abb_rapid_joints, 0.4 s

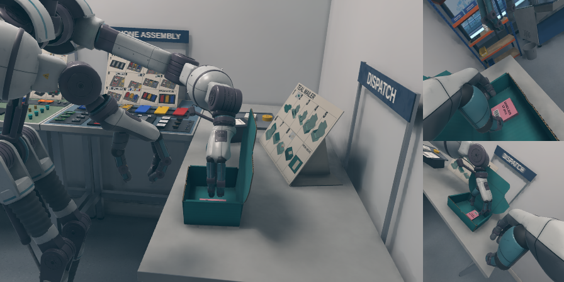R joints 64 107 -62 126 86 -35 7, 483 -493 1049, 0 0 -100, 95 32 0, 36, tips 21 30 153, 30 86 154, 6 86 154. L joints 88 5 -82 77 81 -56 -21, 656 -303 933, 0 0 -100, -4 100 0, 58, tips 22 -18 153, 30 -96 155, 6 -96 154. Torso joints 515. Base. Camera 672 -1303 1447, -3 93 -36, 100 5 4
T_ROB_R: MoveAbsJ [64.2,106.6,-62.1,126.5,86.2,-34.5,7.1], vmax, fine, tool0;
T_ROB_R: g_MoveTo 35.8;
T_ROB_R: Set_thumb [21.3,29.9,153.3];
T_ROB_R: Set_index [30.0,85.8,154.3];
T_ROB_R: Set_middle [5.6,86.3,154.3];
T_ROB_L: MoveAbsJ [87.6,5.2,-82.5,77.4,81.3,-55.5,-21.1], vmax, fine, tool0;
T_ROB_L: g_MoveTo 57.8;
T_ROB_L: Set_thumb [21.6,-18.1,153.1];
T_ROB_L: Set_index [29.9,-96.5,154.8];
T_ROB_L: Set_middle [5.9,-96.2,154.0];
Set_torso [514.8];
Set_base [0.0,0.0,0.0];

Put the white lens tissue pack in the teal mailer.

T_ROB_R: MoveAbsJ [64.1,106.5,-62.1,126.6,85.8,-34.6,7.4], vmax, fine, tool0;
T_ROB_R: g_MoveTo 36.0;
T_ROB_R: Set_thumb [21.7,29.8,153.3];
T_ROB_R: Set_middle [5.7,86.8,154.3];
T_ROB_L: MoveAbsJ [90.1,14.1,-81.6,91.8,77.6,-57.5,-7.8], vmax, fine, tool0;
T_ROB_L: g_MoveTo 57.6;
T_ROB_L: Set_thumb [21.6,-19.1,153.1];
T_ROB_L: Set_index [29.8,-96.4,154.8];
T_ROB_L: Set_middle [5.9,-97.3,154.0];
Set_torso [515.6];
